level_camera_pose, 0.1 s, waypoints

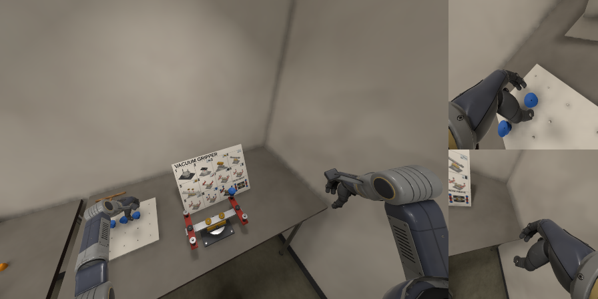R 366 436 298, 0 100 0, 33 0 94, 44, tips 15 18 124, 24 76 125, 6 76 125, -10 40 66, -22 39 59. L -470 735 417, 0 100 0, 15 0 -99, 57, tips 15 -11 124, 24 -82 126, 6 -83 125, -10 -40 66, -22 -39 60. Base. Camera 802, 0 61 79, 100 0 0
R591609325500600500533500594044t500500500i500500500m500500500r500500500l500500500 L382684354500600500515500401057t500500500i500500500m500500500r500500500l500500500 B500500500

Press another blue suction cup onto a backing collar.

R592609325500600500533500594045m500501500 L382685354500600500516500401057i500499500
